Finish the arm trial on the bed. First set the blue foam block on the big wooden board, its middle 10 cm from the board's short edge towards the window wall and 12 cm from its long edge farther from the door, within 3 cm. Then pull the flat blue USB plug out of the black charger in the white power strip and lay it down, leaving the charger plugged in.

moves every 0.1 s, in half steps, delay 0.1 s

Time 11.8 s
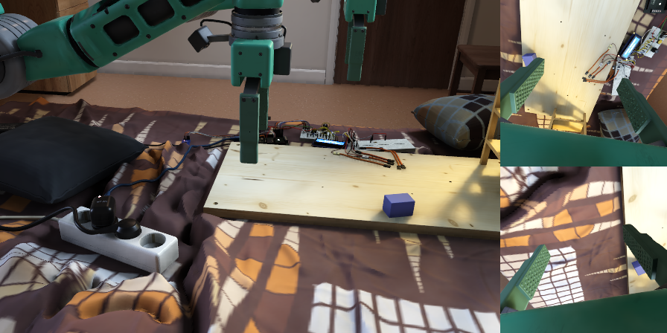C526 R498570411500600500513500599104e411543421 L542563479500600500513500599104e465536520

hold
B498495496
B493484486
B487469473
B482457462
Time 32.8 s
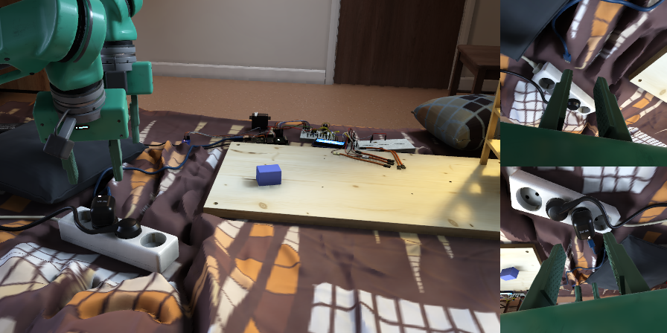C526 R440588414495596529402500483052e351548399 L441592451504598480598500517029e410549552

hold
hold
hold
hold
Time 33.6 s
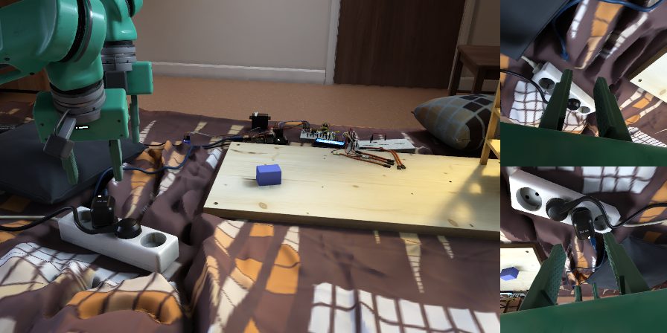C526 R440588414495596529402500483052e351548399 L441592451504598480598500517029e410549552

done
